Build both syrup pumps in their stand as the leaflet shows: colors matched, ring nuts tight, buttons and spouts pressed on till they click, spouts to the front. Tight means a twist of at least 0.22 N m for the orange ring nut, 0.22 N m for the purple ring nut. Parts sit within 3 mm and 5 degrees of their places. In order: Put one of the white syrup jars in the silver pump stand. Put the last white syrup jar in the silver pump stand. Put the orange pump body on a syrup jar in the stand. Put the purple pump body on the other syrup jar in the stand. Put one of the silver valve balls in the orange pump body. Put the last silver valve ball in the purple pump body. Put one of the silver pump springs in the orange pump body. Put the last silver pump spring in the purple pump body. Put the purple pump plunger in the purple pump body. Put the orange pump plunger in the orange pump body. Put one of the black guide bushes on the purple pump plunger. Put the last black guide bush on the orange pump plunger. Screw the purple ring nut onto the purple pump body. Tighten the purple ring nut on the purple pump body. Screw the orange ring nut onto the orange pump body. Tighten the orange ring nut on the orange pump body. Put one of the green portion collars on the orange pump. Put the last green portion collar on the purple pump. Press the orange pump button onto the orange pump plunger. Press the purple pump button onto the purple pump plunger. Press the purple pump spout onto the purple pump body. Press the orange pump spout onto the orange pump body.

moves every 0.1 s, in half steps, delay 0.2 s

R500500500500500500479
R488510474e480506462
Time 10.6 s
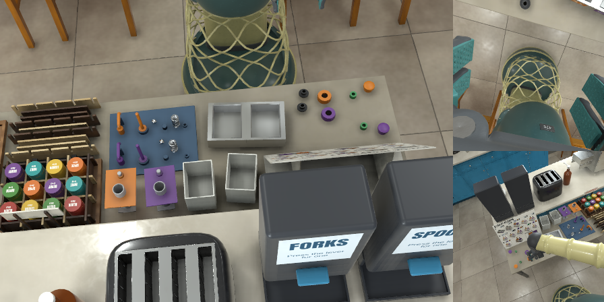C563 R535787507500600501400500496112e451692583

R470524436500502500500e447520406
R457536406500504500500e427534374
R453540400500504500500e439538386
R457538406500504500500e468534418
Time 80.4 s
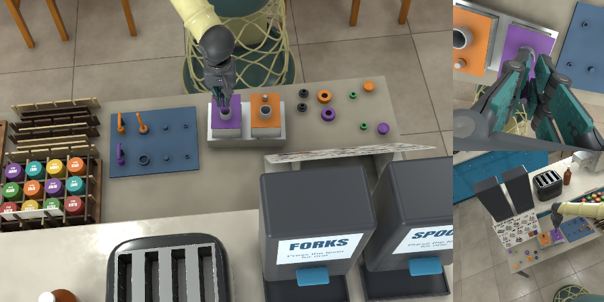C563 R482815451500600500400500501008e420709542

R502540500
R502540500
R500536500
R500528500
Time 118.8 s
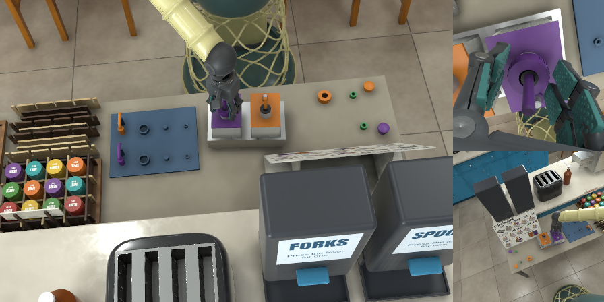C563 R483836456500600500405500532052e402724527

R500500500500396500500e450548472
R500500500500396500500e454550472
R500502500500398502500e460550474
R502500500498398502500
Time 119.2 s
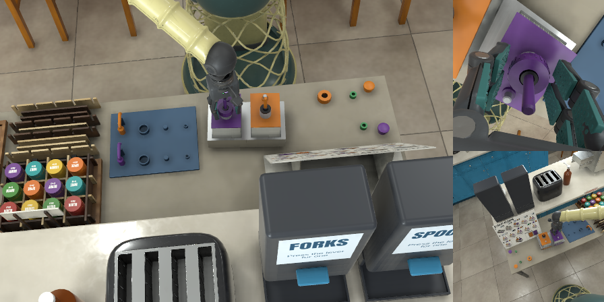C563 R482836456500600500411500454052e391735521

R502500500498396500500e466544478
R500500502500396500500
R498502500500396502500e472546480
R502500500500396502500
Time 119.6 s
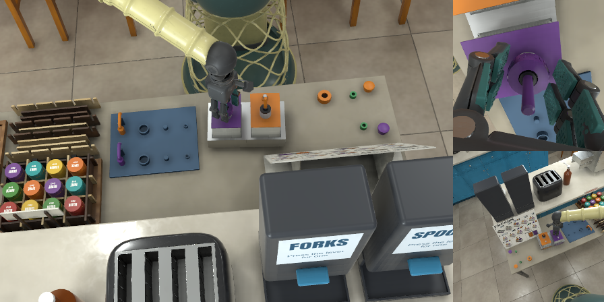C563 R482836455500600500471500404052e384744516

R502500500500396500500e478542482
R502500502500396500500
R500500502500396502500e482540484
R500500500498396502500
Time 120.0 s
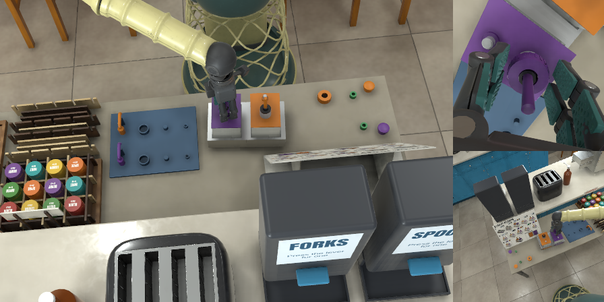C563 R482836455500600500548500412052e379753512

R500500500500396500500e486538486
R502500500500396500500
R500502500500396500500e488536488
R500500500500396502500
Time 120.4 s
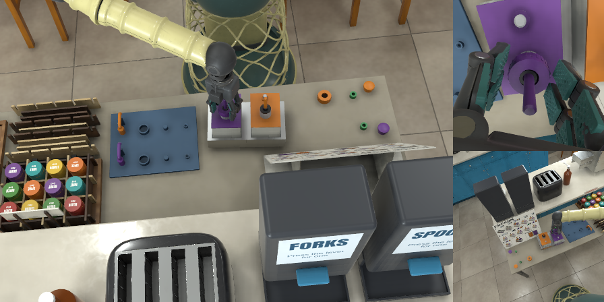C563 R482836456500600500596500474052e376762509

R500500500498400502500e492532488
R502500500498426500500
R500500502500456500500
R500500502500480500500
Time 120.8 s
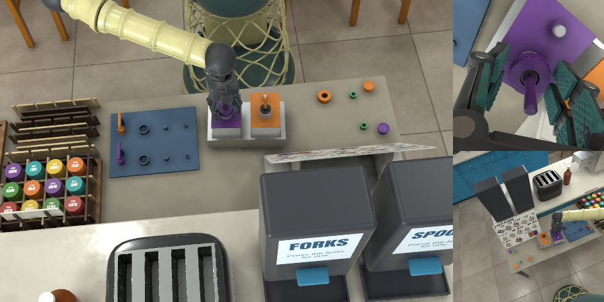C563 R482836455500600500588500547052e374768507

R502500500
hold
R500500500500500500480
hold
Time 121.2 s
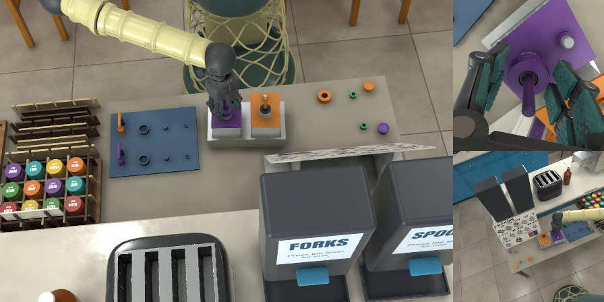C563 R482836455500600500581500559052e374768507

hold
hold
hold
hold
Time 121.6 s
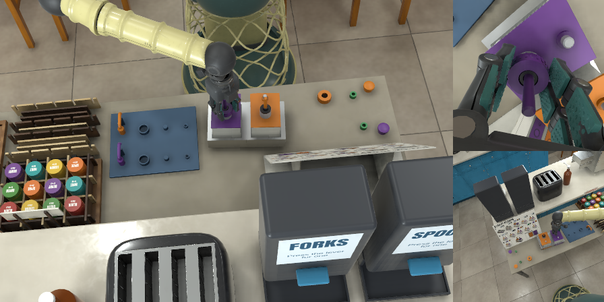C563 R482836455500600500581500559040e374768507

R500500500502546500500e504490502
R500500500502590500500
R502500500500604500500e508472510
R502500502500604498500
R502500500502604498500e510470512
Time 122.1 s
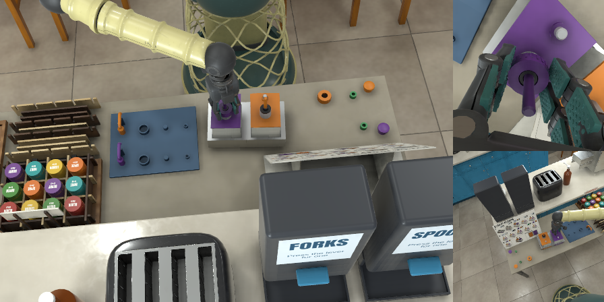C563 R482836455500600500598500519040e375764508

R502500500502604498500
R502500500500604498500e512466512
R500500502500604498500
R500500500500604498500e514466514
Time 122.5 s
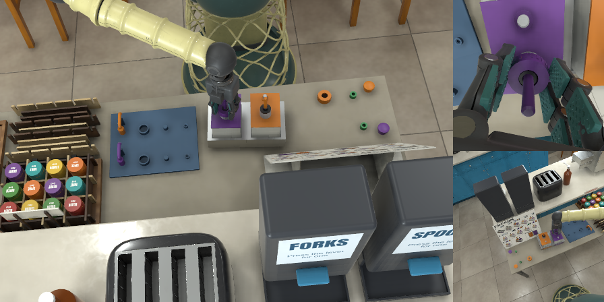C563 R482837455500600500582500443040e378757511

R502500500500604498500
R502500500500606498500e518462518
R500500502498604498500
R500500502500604500500e522460518
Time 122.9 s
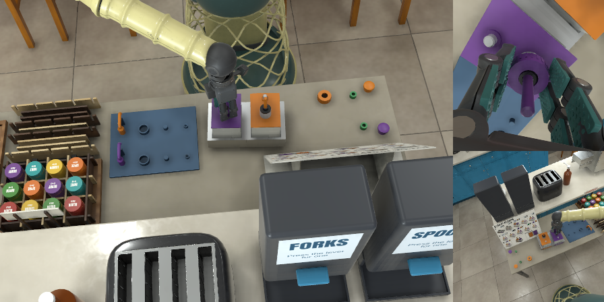C563 R482837455500600501516501401040e382748515

R502500500500604498500
R502500500500604498500e530456522
R500500502500604500500e532454524
R500500500500604500500
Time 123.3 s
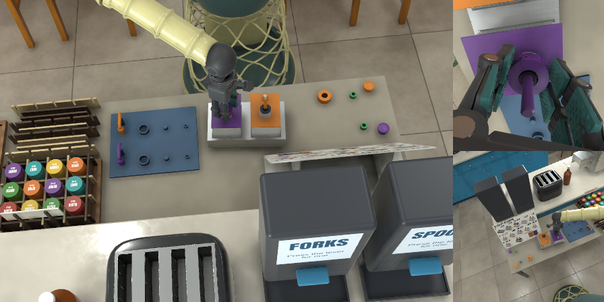C563 R482837455500600501441501420040e388739519

R500500500500604500500e540452526
R502500502500604498500
R500500502500604498500e548454528
R500500500500604500500e552456530
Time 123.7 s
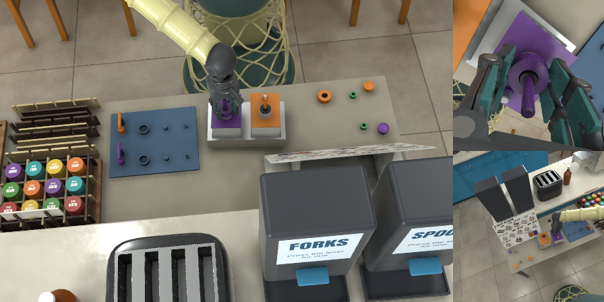C563 R482837455500600501401500487040e398728524

R502500500500604500500
R502500502498604500500e562456532
R502500502498604500500
R500502500500604498500
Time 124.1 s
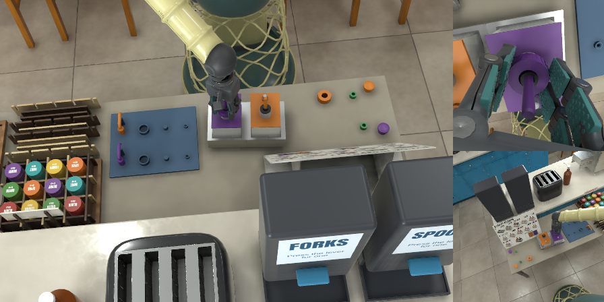C563 R482837455500600501422499562040e411719531

R500502500500604498500e574466534
R500500502498604500500e576470534
R500502500498604500500
R500502500498604500500e586476535
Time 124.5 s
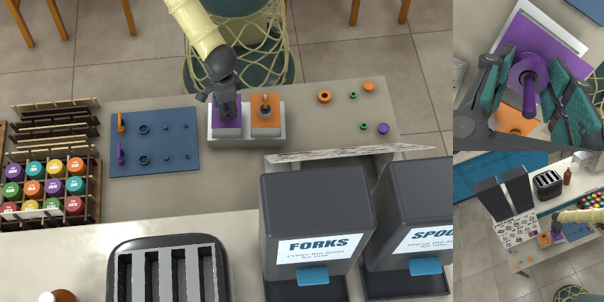C563 R482837455500600501490499599040e427711538

R502502502498604500500
R500502502498604500500e590486533
R500502500500598500500
R500502500500572500500e582498527
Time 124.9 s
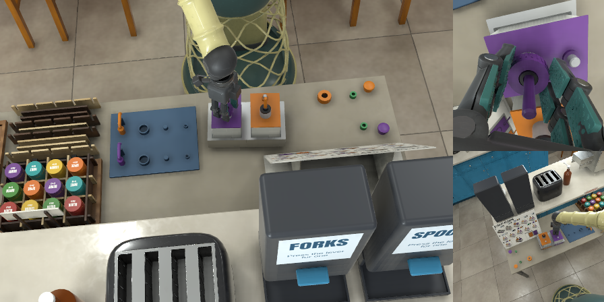C563 R482837455500600500565500576040e446707545

R500502502498544500514e572502526
R502502502500520500511
R500500500
hold
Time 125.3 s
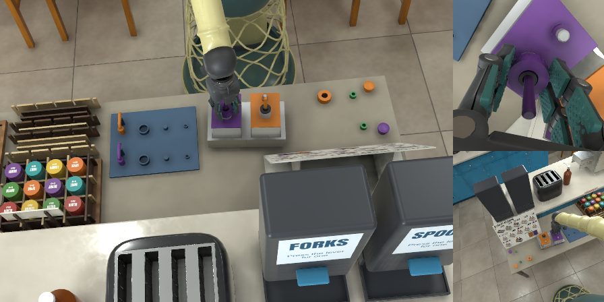C563 R482837456500600500593500537052e460707549

hold
hold
hold
hold
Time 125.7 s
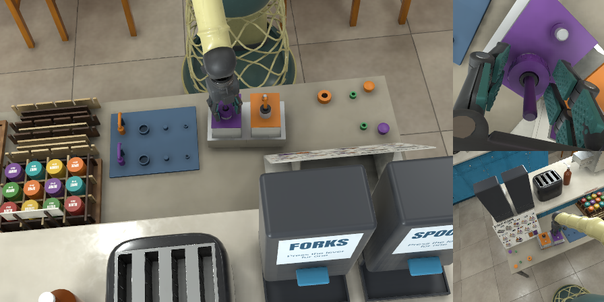C563 R482837455500600500593500537052e460707549

R500500500498454500500
R502500500498408500500
R500500500500392502500e410502469
R500500500500392502500
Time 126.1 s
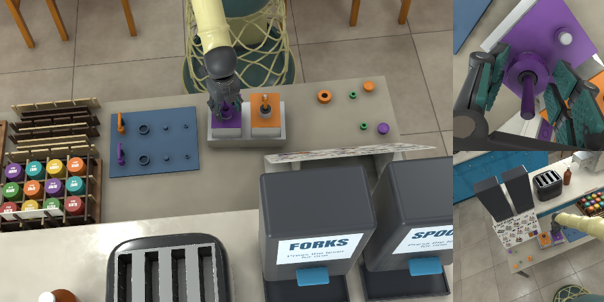C563 R483837455500600499575500566052e452707547

R502498500500394500500e406514467
R500498502500394500500
R498500500500392500500e410526465
R500500500500392502500
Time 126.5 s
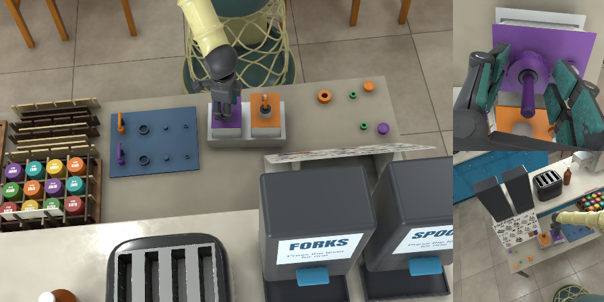C563 R482837456500600500502500600051e432709540

R502500500500392502500e416536463
R502500500500392500500
R498500500500394500500e422544464
R500500500500394500500
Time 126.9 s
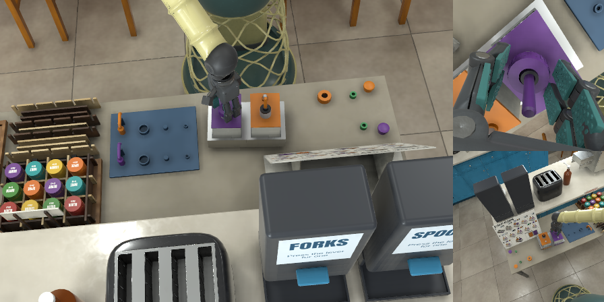C563 R482837455500600500427500568051e414717532

R502500500500394500500e436548466
R502500500500392502500
R500502500500392502500e446550468
R500500502500392500500
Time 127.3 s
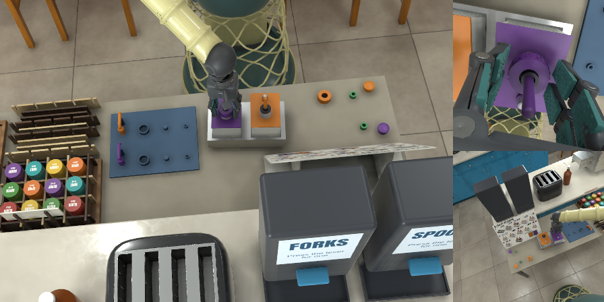C563 R482837455500600500400500493051e399727525

R500500500500392500500e452552472
R500500500500392502500
R500502500500394502500e464550476
R502500500500394500500
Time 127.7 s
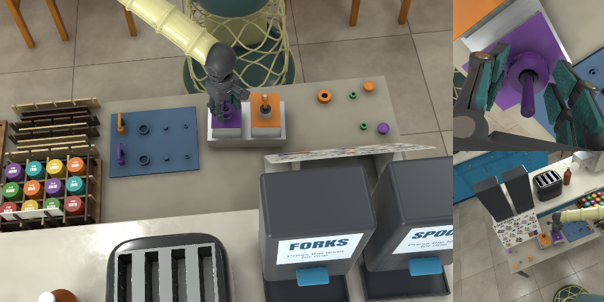C563 R482837455500600500438500421051e389738519

R500500500500392500500e468548478
R500500502498392500500
R502502502498392500500e476542482
R502500500500392502500e478544480
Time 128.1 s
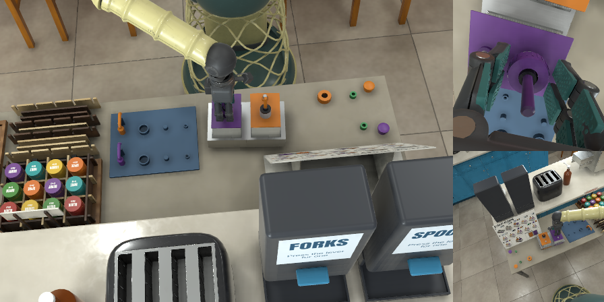C563 R482837455500600500516500401051e382748515

R500500500500394502500
R500502500500396500500e482538486
R500500502500398500500
R500500500500398502500e488536486
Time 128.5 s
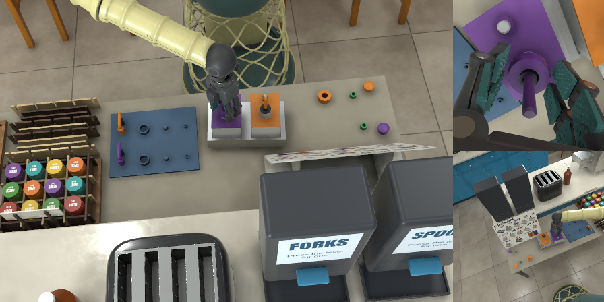C563 R482837456500600500583500444051e378757511

R502500500498398502500
R500500500498398500500e488536488
R500500500500418500500
R500500500500448500500
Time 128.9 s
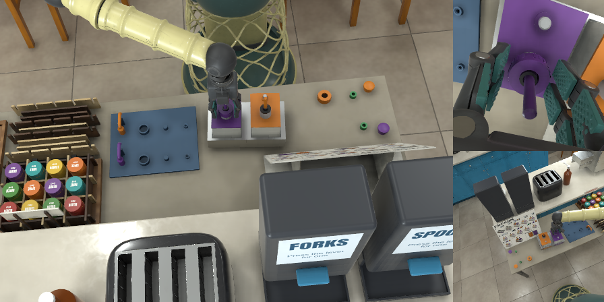C563 R482837456500600500598500519051e375764508

R502500500500474500500
hold
hold
R500500500500500500481
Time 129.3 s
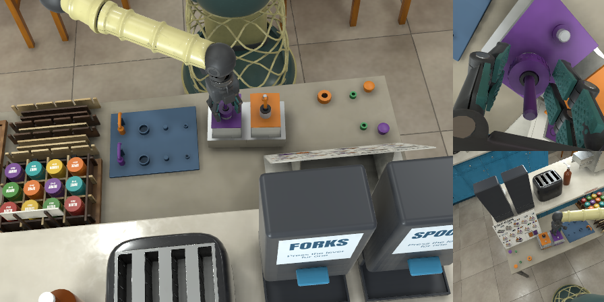C563 R482837455500600500590500543051e374766508

hold
hold
hold
hold
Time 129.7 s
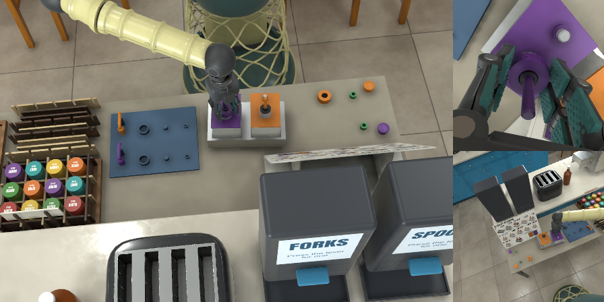C563 R482837455500600500590500543041e374766508

hold
R502500500500544500500e504492502
R502500500500588500500
R502500502500602500500e510470510
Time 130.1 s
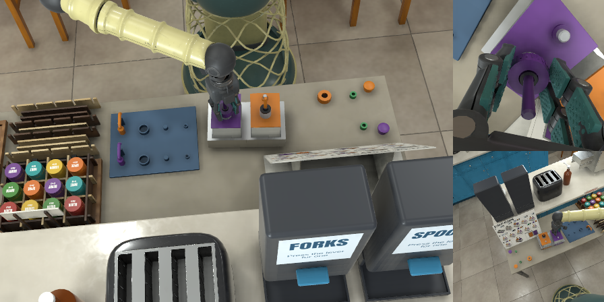C563 R482837455500600500595500530041e375766508

R500500502502602498500
R500500500502604498500e512466512
R500500500500604498500
R502500500500604500500e514466514
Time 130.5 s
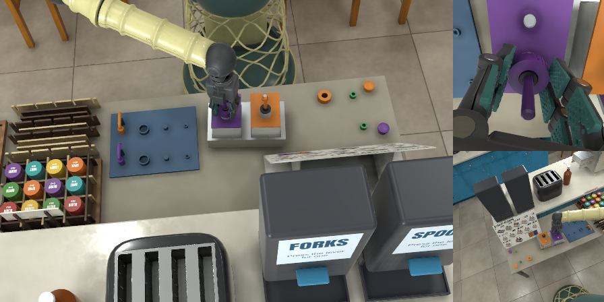C563 R482837455500600500589500454041e377758511

R500500500502602500500
R500500500500602498500
R500500502500602498500e516462518
R502500502500602498500
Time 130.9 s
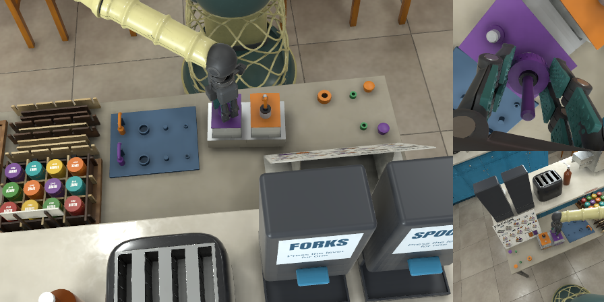C563 R482837455500600500530500405041e382749514

R500500500500602498500e524460518
R500500500500604498500
R500500500500604500500e530458520
R502500500500602500500
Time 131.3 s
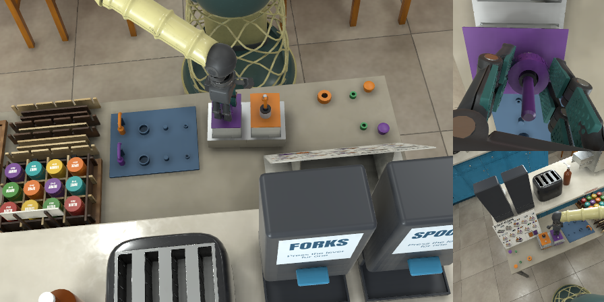C563 R482838455500600500453500412041e387740518

R502500502500602498500e536456524
R500500502500602498500
R500500500500602500500e544454526
R502502500500602500500
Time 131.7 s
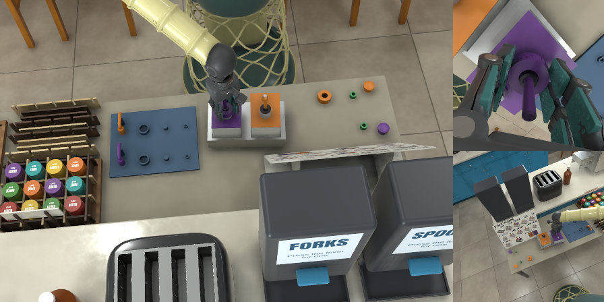C563 R482838455500600500404500471040e395731523

R502502500500604498500e554454530
R500500500500604498500
R500502500500602498500e560458532
R500502500498602500500e562462532
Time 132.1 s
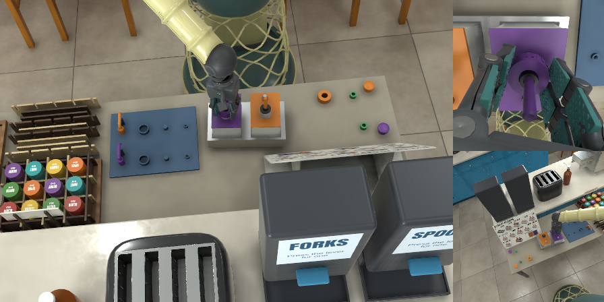C563 R482838455500600501412500548040e408721529

R500502500498602500500
R502502500498602498500
R502502502498602498500e576468534
R500502502498602498500
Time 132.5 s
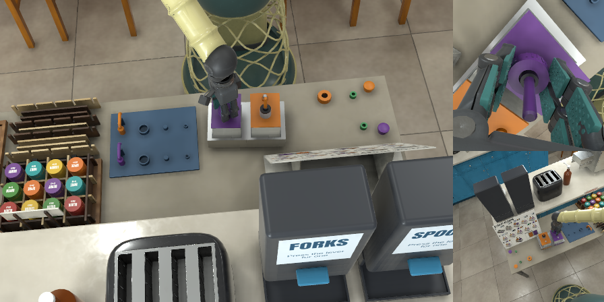C563 R482838455500600501472499596040e424713536

R500502500498602500500e582478533
R500502500498602500500
R500502502498598500500
R502502502500572502500e566492524
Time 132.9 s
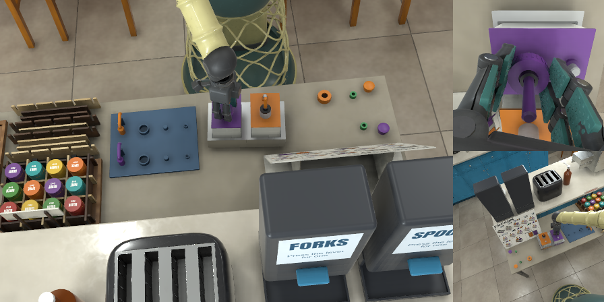C563 R482838455501600500548499588040e441708543

R502502502500544502500
R500502500500520500500
hold
hold
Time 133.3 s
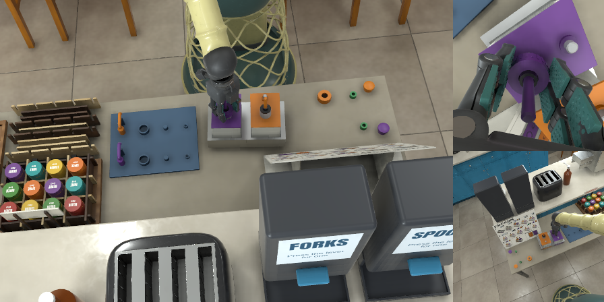C563 R482838455500600500577500564040e451707546

R502502502500508500500e518500506
R502502502500514500500e530500510
hold
hold
